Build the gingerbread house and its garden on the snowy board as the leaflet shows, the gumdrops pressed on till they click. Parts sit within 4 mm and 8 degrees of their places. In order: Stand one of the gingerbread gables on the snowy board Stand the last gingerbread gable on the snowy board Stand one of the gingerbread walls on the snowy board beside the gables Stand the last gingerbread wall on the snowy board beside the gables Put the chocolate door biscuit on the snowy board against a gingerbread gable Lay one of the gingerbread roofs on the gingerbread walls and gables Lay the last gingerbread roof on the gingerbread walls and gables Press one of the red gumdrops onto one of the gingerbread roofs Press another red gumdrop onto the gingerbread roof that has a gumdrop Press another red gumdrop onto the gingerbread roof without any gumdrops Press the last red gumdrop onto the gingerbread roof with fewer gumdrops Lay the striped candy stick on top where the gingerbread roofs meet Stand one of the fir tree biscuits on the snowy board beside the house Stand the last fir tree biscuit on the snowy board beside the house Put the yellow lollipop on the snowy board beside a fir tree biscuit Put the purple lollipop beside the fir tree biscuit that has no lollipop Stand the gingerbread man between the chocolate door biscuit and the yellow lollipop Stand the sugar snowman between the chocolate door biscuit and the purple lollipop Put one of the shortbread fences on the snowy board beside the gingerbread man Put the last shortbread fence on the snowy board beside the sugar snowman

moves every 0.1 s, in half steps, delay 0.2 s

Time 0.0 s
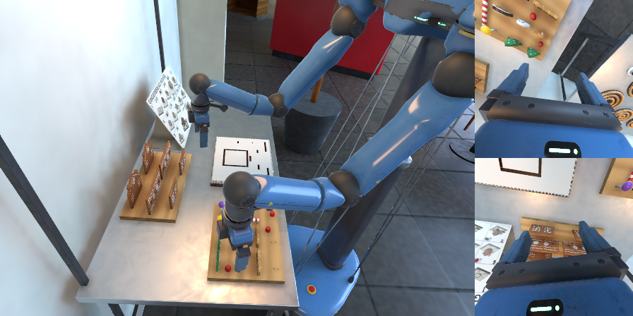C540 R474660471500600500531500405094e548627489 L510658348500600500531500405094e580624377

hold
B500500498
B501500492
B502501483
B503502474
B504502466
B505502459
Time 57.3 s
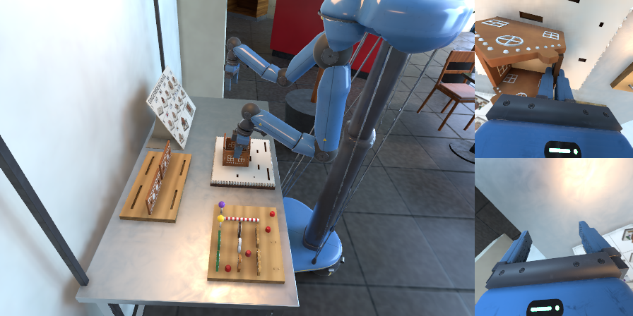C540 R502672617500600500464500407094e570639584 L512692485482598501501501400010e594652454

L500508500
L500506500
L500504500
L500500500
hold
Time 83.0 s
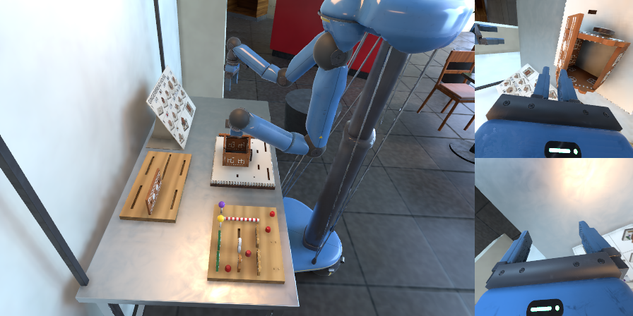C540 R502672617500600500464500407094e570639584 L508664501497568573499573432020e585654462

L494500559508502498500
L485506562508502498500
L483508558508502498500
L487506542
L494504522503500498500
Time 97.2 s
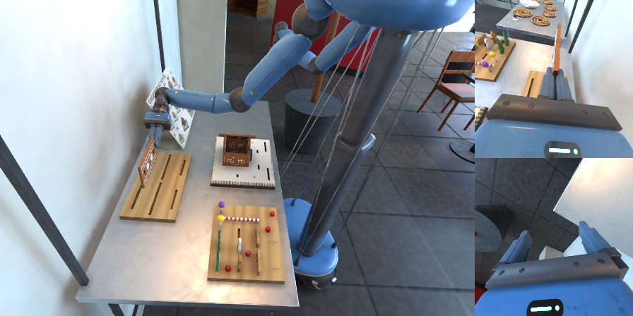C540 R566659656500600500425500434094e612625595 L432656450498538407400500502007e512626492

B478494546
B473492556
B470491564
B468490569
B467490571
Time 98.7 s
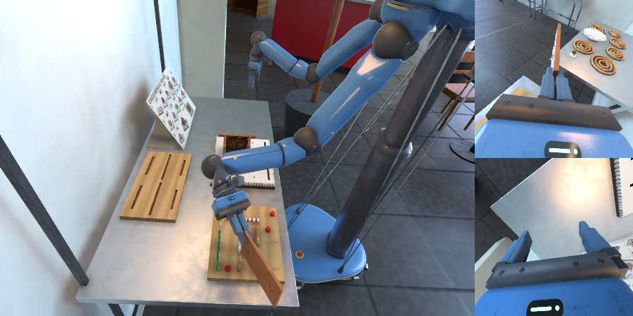C540 R531658599500600500468500405094e601625569 L518656354544538419412499452007e566626430

hold
hold
hold
hold
hold
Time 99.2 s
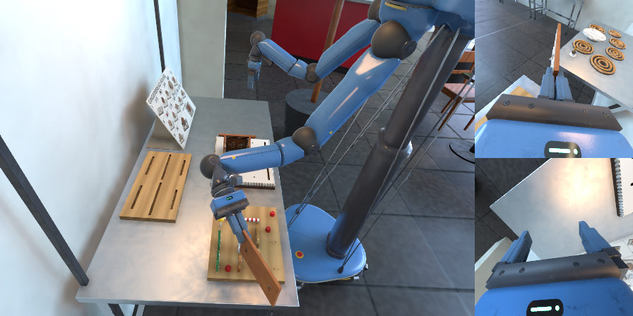C540 R531658599500600500467500405094e600625570 L517656354544538419412500452007e565626430

hold
L499500507499502498500
L501500515498506496500
L503500528495512491500
L502500542492516489500
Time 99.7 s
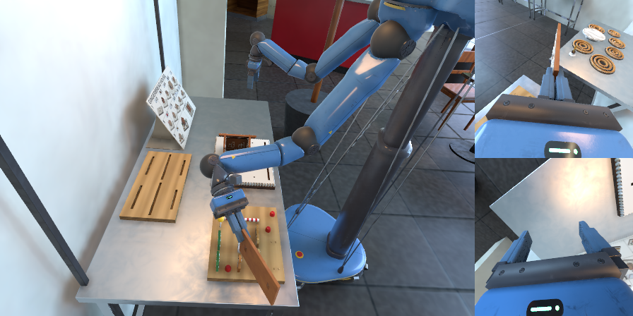C540 R531659600500600500467500405094e600625570 L517656356544537418412500453007e566626431

L501502558490520485500
L503500571489526483500
L506500576488528481500
L507500575488528481500
L509498574491530482500
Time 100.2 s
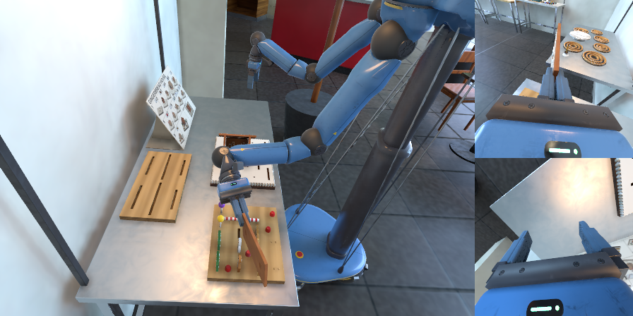C540 R531659600500600500467500405094e600625569 L517657370530526408405509471007e576633439

L507500575491530482500
L505502574491530482500
L505502574492530484500
L505502574493530483500
L505504574493532483500
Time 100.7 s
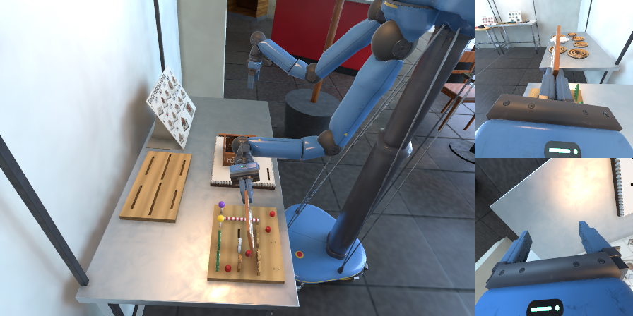C540 R531658600500600500467500405094e600625569 L519657392505514401403524498007e594639448

L507504573494532485500
L507504573494532485500
L506504571493532486500
L504506572493532486500
L505506574494532485500
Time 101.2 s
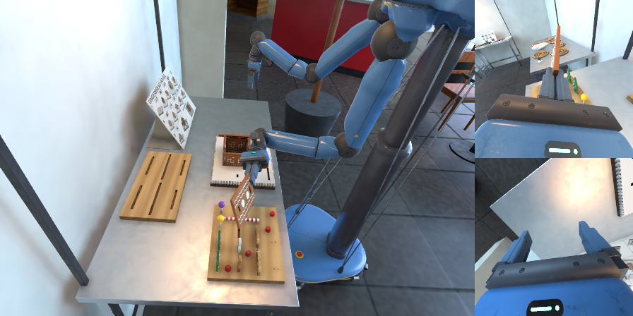C540 R531658600500600500467500405094e600625569 L521658413476510403412539526007e610640448

L505506574494532485500
L506506576494532485500
L506506576493532486500
L504508577493532486500
L504510577494532485500
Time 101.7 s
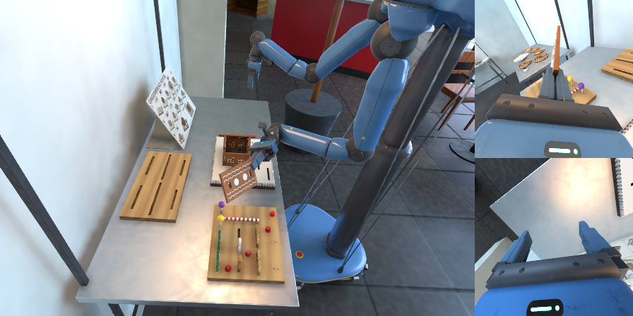C540 R531658600500600500467500405094e600625569 L523660434449510415430553548007e619640443

L505510574494532485500
L505510574493532486500
L505510574493532486500
L504510572493532486500
L503512571493534486500
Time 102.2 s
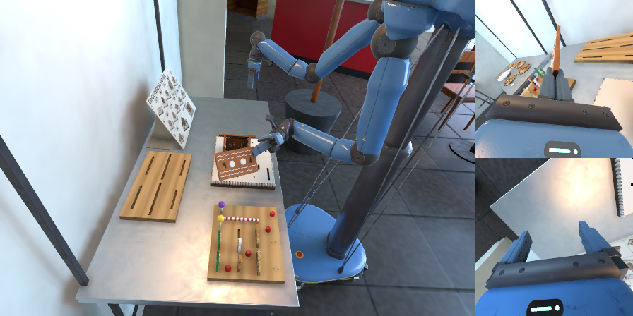C540 R531658600500600500467500405094e600625569 L525662455426513434456565562007e622639437

L506514571493534486500
L508516572493532486500
L507518573494532488500
L506524571494528489500
L506530564494522492500
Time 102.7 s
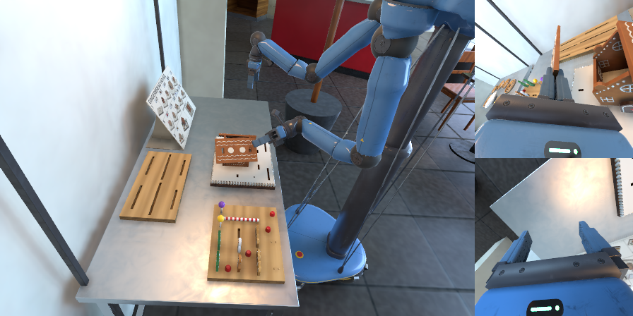C540 R531658600500600500467500405094e600625569 L527666475411520458486574566007e621639433

L503530550497514495500
L501526533498508496500
L499518521
L499514512
L501508506
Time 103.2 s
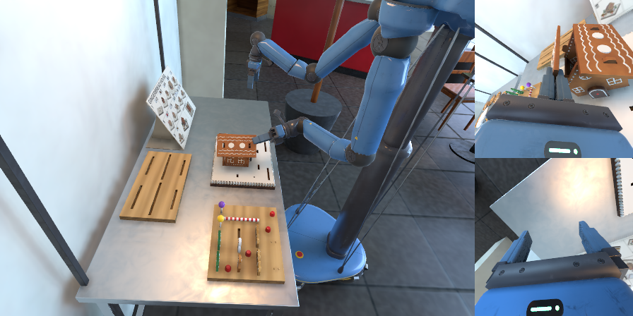C540 R531658600500600500467500405094e600625569 L528673489407524471500577564007e617639436

hold
hold
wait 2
L500498500501500502500
L503500501
L506502503501500502500
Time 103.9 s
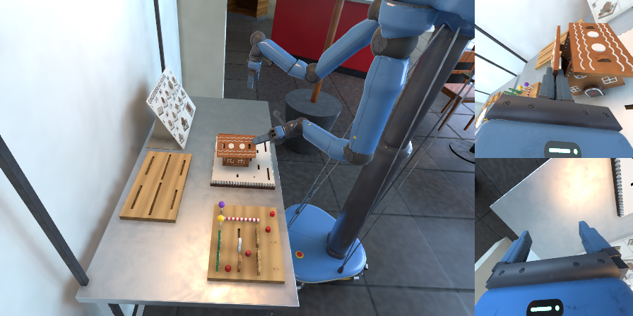C540 R531658600500600500467500405094e600625569 L528675490407524471500577564007e616640437

L505504506
L501506506
L501508506
L501508506
L501506506
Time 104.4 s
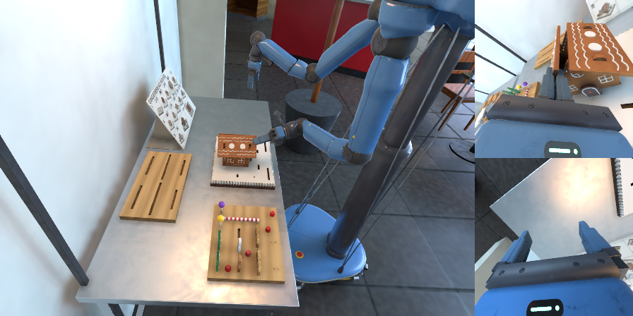C540 R531658600500600500467500405094e600625569 L529676491407524472500576565007e616640438

L501508506
L500508509
L499508507
hold
hold
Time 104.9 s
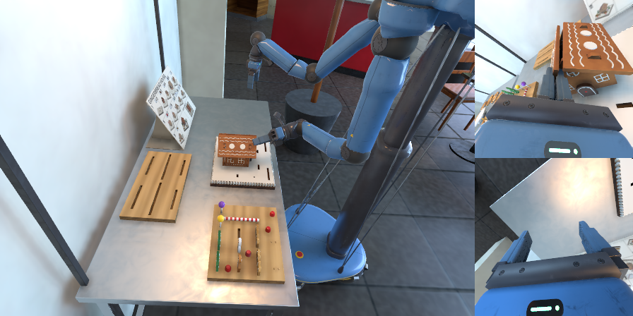C540 R531658600500600500467500405094e600625569 L529678493407523472499576564007e615640440

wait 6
L500500500502500499514
L500500500502500499512
hold
hold
hold
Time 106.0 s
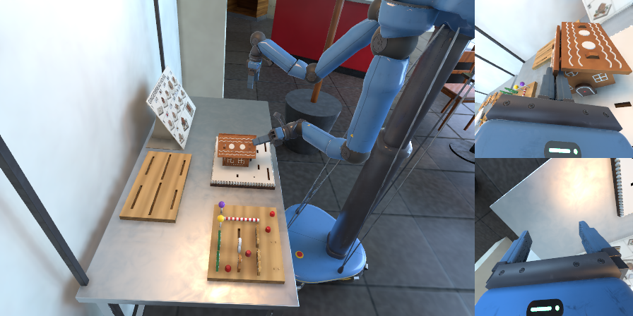C540 R531658600500600500467500405094e600625569 L529679493407524472500576565007e615640440

hold
L506500499
L515500499
L527500500
L538500500500498500500
